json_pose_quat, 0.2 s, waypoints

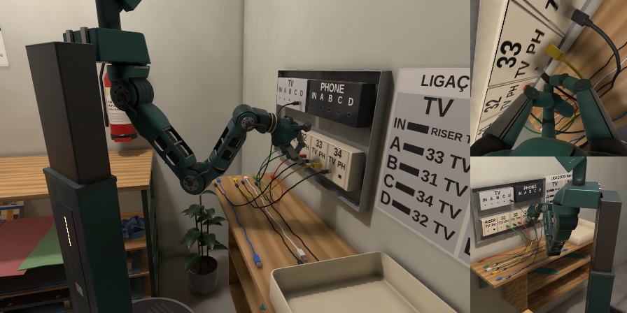R 379 -464 219, 49 -36 -80, -65 46 -61, 17, tips 0 30 107, 9 5 151, -8 5 151. Base. Camera -421 -826 493, 75 60 -30, 63 -78 1
{"arm": {"position": [0.379, -0.464, 0.219], "rotation": [0.145, -0.433, 0.843, -0.285], "gripper": 0.017, "thumb": [0.000, 0.030, 0.107], "index": [0.009, 0.005, 0.151], "middle": [-0.008, 0.005, 0.151]}, "base": [0.000, 0.000, 0.000]}

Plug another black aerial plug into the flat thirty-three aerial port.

{"arm": {"position": [0.383, -0.467, 0.219], "rotation": [0.145, -0.433, 0.843, -0.286], "gripper": 0.002, "index": [0.001, 0.001, 0.146], "middle": [0.002, 0.001, 0.145]}}
